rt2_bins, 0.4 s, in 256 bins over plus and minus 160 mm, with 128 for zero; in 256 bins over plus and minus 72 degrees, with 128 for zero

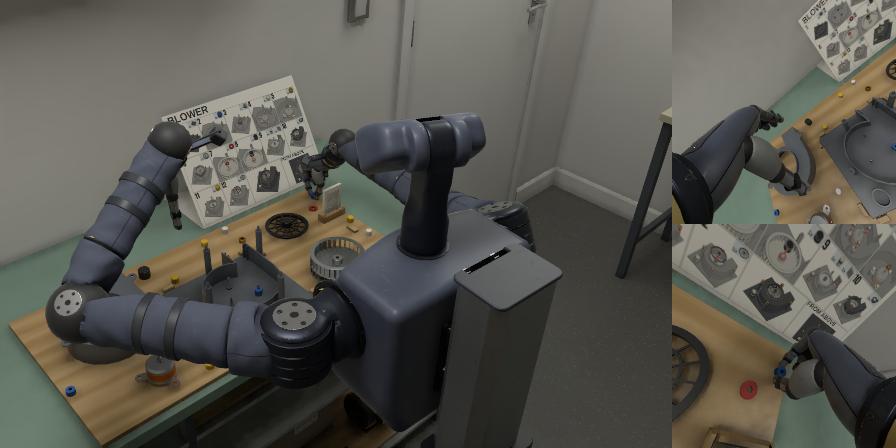R 764 -327 27, 0 0 -100, 100 -1 0, 4, tips 15 33 124, 15 61 125, 7 44 71, -10 40 63, -21 40 57. L 548 198 295, 0 0 -100, -100 0 0, 96, tips 15 12 123, 21 -106 124, 4 -106 125, -13 -107 122, -28 -104 102. Base. Camera -538 649 1050, 64 -52 -57, -62 -79 2

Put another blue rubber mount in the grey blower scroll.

0 119 143 164 128 128 130 255 128 129 128 128 128 128 128 128 125 128 128 125 128 129 126 128 128 128 128 128 128 0 128 128 128 128 128 128 128 128 128 128 128 128 128 128 128 128 128 128
